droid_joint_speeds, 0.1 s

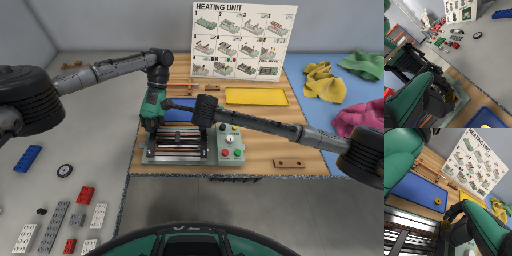R joints 53 29 -78 106 18 -90 88, 458 -41 865, 0 0 -100, 97 -26 0, 22, tips 16 27 124, 24 64 125, 6 64 125, -10 40 66, -21 39 60. L joints 76 17 -92 56 96 -108 -154, 461 135 866, 0 0 -100, 96 -27 0, 19, tips 15 -29 124, 23 -63 125, 7 -63 125, -10 -41 65, -21 -40 58. Torso joints 317. Base. Head 0 52. Camera 99 0 1362, 57 0 -82, 0 -100 0

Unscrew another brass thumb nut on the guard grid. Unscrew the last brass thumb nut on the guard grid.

[0.22, 0.62, -0.15, 0.12, 0.71, 1.62, -1.87, 0.96, 0.009, 0.091, -0.042, -0.006, -0.043, -0.018, -0.002, -0.040, -0.019, 0.000, 0.000, -0.009, 0.001, -0.005, -0.009, -0.19, 0.47, 0.37, 0.21, 0.58, 0.62, 1.63, 0.96, 0.004, -0.023, -0.008, -0.005, 0.015, -0.005, 0.000, 0.013, 0.001, 0.000, 0.000, -0.017, 0.006, -0.005, -0.010, 0.004, 0.000, 0.000, 0.00, 0.00, 0.00]
